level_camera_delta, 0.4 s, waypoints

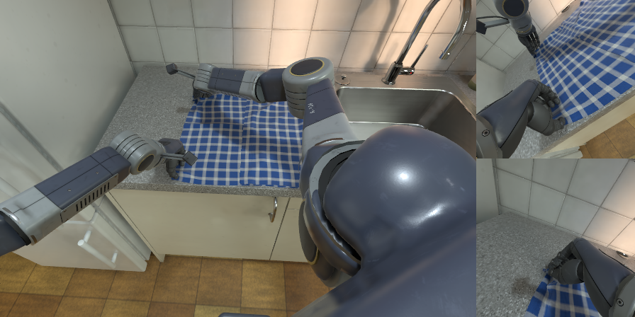R -150 533 740, -33 92 22, 12 -19 97, 0, tips 16 40 125, 23 50 126, 3 49 126, -12 47 122, -28 49 109. L -174 560 422, 0 100 2, -13 2 -99, 29, tips 15 -23 124, 21 -67 125, 4 -68 125, -13 -66 122, -28 -68 109. Camera 576, 0 77 63, 100 0 0

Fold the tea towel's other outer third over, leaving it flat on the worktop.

R500500500t501519493i497489496m501494497r500500500l500500500 L500504500500500500471t501481496i500513497m500511498r500509500l500509500
